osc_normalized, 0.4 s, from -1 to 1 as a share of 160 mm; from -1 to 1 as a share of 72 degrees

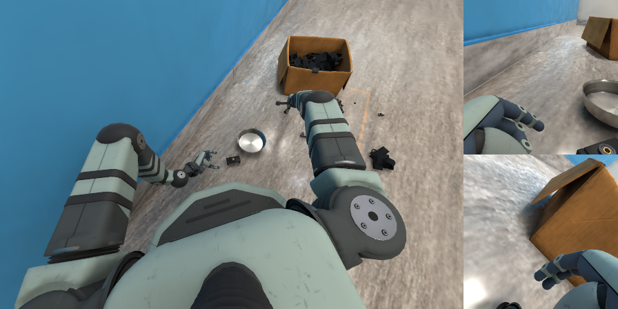R 633 -520 52, 9 -6 -99, 82 -56 11, 60, tips 13 4 105, 20 76 105, 5 77 105, -9 34 55. L 429 -39 62, -8 -80 -60, -99 10 0, 44, tips 13 0 105, 13 -76 106, 5 -37 62, -9 -34 56. Head -17 63. Camera 113 -20 723, 43 -13 -89, -30 -96 0

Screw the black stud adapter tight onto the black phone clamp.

[0.007, -0.001, -0.070, 0.000, 0.000, 0.000, 0.05, 0.000, 0.036, 0.001, 0.000, -0.046, 0.000, 0.000, -0.049, 0.000, 0.000, 0.000, 0.000, -0.012, -0.118, -0.112, -0.051, 0.006, 0.002, 0.24, 0.000, -0.044, 0.002, 0.000, 0.025, 0.000, 0.000, 0.000, 0.000, 0.000, 0.000, 0.000, 0.000, 0.000]
